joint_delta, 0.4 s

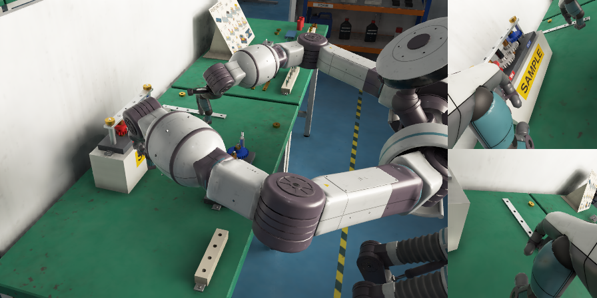R joints 133 31 -93 94 59 -106 111, 853 -138 69, 4 -4 -100, 60 -80 5, 21, tips 24 29 133, 25 88 135, 9 54 93. L joints -29 124 70 88 116 -52 -20, 848 298 155, 5 -4 -100, -70 71 -7, 16, tips 24 -33 133, 26 -84 135, 9 -54 93. Torso joints 280. Base. Camera 265 1194 877, 30 -78 -55, -93 -36 0

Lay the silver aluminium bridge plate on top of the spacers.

R509477453360535489556501t500500500i501500499m500500500 L499500500499500500499500t500500500i500500500m500501499 B500500500
